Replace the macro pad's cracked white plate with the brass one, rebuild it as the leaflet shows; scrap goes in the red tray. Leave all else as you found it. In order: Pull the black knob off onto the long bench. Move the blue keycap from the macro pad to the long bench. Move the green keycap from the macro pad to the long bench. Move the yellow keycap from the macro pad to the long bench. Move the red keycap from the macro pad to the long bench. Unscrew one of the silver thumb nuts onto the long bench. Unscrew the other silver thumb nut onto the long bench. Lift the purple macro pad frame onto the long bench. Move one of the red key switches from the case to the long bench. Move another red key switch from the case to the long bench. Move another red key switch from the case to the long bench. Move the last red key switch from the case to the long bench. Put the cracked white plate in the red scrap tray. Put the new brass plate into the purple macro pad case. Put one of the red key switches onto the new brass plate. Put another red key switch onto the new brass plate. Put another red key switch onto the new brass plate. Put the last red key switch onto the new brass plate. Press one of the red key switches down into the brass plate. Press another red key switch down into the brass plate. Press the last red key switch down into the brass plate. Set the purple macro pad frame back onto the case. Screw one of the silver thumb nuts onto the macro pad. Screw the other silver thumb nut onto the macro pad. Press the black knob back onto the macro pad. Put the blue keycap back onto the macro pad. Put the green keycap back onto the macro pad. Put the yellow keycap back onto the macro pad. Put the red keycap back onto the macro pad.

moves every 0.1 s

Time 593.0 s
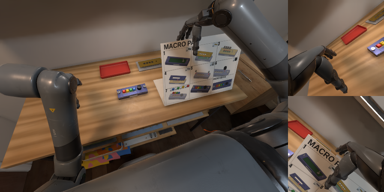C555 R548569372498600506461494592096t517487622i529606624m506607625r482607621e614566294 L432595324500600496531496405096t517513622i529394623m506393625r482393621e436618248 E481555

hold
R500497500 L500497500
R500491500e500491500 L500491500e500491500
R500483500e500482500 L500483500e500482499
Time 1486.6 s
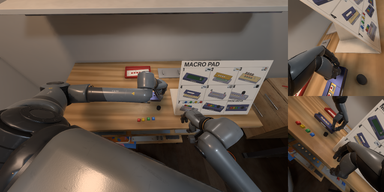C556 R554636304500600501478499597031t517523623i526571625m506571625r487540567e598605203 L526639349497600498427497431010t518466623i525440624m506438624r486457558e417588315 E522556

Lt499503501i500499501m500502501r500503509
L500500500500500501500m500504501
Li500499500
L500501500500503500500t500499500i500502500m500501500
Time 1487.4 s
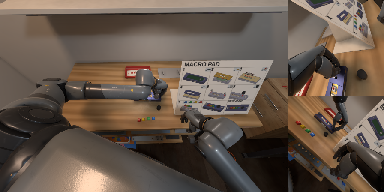C556 R554636304500600501478499597031t517523623i526571625m506571625r487540567e598605203 L525639349496600499416496445002t517462623i524444624m506443624r487460564e416585317 E522556

L500500501500515500500t501495498i500503499m500503499r500500497
L500500501500515500500r500500497
L500500500500515500500r500500497
L500499500500515500500r500500497
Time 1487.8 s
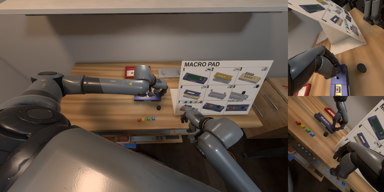C556 R554636304500600501478499597031t517523623i526571625m506571625r487540567e598605203 L524639349495600501406496465000t518461622i524445624m506444623r487460560e415580319 E522556

L500499500500515500500t500497500m500501500
L500499500499515500500t499498500i500501500r500499498
L500499500499514500500
L500500500500512499500i500502500r500498500
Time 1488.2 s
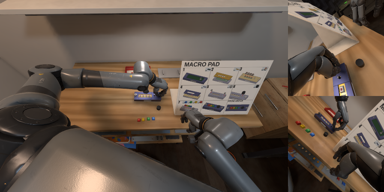C556 R554636304500600501478499597031t517523623i526571625m506571625r487540567e598605203 L524639349496600501401496486001t518461623i524444624m506444624r487459558e415574323 E522556

L500500500500508500500
L500499500500504500500t500497499
Lm500501500
Li500502499
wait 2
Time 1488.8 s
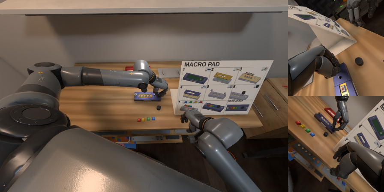C556 R554636304500600501478499597031t517523623i526571625m506571625r487540567e598605203 L524639349496600501400496491001t518462623i524445624m506444624r487458559e416573323 E522556

Lt500499500i500501500
Lt500501500i500499500m500499500
Lt500502500i500498500m500498500
Lt500502500i500498500m500497500
L500500500t500503500i500497500m500497500
Lt500504500i500496500m500496500
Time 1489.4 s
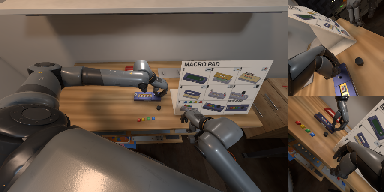C556 R554636304500600501478499597031t517523623i526571625m506571625r487540567e598605203 L524639349496600501400496491006t518464623i525442624m506441624r487458559e416573324 E522556

Li500495500m500496500r500501502
Lt499503500r500501505
Lt499502500r500501506
Lt499502501r500501505
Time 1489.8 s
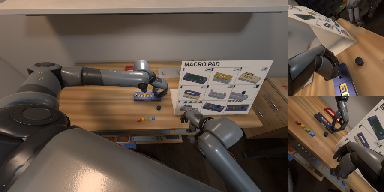C556 R554636304500600501478499597031t517523623i526571625m506571625r487540567e598605203 L524639349496600501400496491013t517468623i525438624m506438624r487459564e416573324 E522556

Lr500501503
hold
Lr500500501
Lr500500501
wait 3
L500500500500499500500
L501499500500493500500
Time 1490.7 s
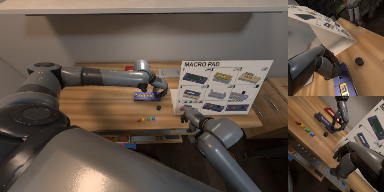C556 R554636304500600501478499597031t517523623i526571625m506571625r487540567e598605203 L524639349496600501401496490015t517469624i525438624m506438624r487460567e416573323 E522556

L502498500500483500500
L502499499500469500500
L501499499500458500500
L501499500500453500500
